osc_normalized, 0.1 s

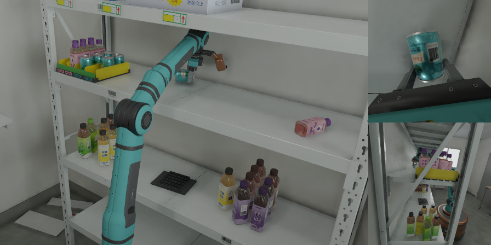R 747 -15 546, 28 23 -93, 90 28 34, 66. Base. Camera -874 -625 1043, 85 33 -40, 38 -92 5

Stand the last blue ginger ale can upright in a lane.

[0.013, 0.022, 0.053, -0.016, -0.051, 0.014, -0.01, 0.000, 0.000, 0.000]
